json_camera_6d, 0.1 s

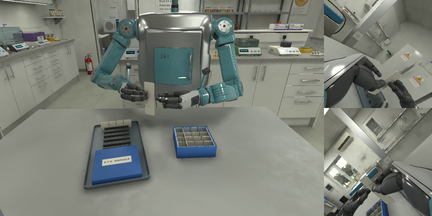R -60 -50 713, 89 18 -41, -45 37 -81, 0, tips 15 40 125, 21 54 126, 4 54 125. L -5 -38 695, -96 -11 27, 29 -49 82, 4, tips 15 -33 124, 16 -60 126, 6 -44 74. Base. Camera 438, 0 -91 -42
{"right": {"position": [-0.060, -0.050, 0.713], "rotation": [-0.004, -0.911, -0.413, -0.452, 0.370, -0.812], "gripper": 0.000, "thumb": [0.015, 0.040, 0.125], "index": [0.021, 0.054, 0.126], "middle": [0.004, 0.054, 0.125]}, "left": {"position": [-0.005, -0.038, 0.695], "rotation": [-0.040, -0.865, -0.501, 0.285, -0.490, 0.824], "gripper": 0.004, "thumb": [0.015, -0.033, 0.124], "index": [0.016, -0.060, 0.126], "middle": [0.006, -0.044, 0.074]}, "base": [0.000, 0.000, 0.000]}

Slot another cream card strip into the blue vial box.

{"right": {"position": [-0.060, -0.050, 0.713], "rotation": [-0.004, -0.910, -0.413, -0.452, 0.370, -0.811], "gripper": 0.000, "thumb": [0.016, 0.047, 0.123], "index": [0.021, 0.049, 0.124], "middle": [0.004, 0.051, 0.124]}, "left": {"position": [-0.021, -0.042, 0.699], "rotation": [-0.035, -0.861, -0.508, 0.310, -0.493, 0.813], "gripper": 0.004, "thumb": [0.015, -0.033, 0.124], "index": [0.015, -0.061, 0.126], "middle": [0.006, -0.044, 0.073]}, "base": [0.000, 0.000, 0.000]}
